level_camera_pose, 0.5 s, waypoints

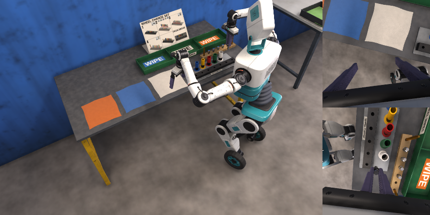R 443 1275 1742, 0 100 1, -46 -1 89, 16. L 10 1244 1310, -16 98 13, 64 0 76, 128. Base. Camera 2264, -6 76 65, 100 8 0
R611819685500600501454499589016 L503811577484598513564500576128 B500500500

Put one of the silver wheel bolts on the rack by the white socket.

R607827670500600500454500589000
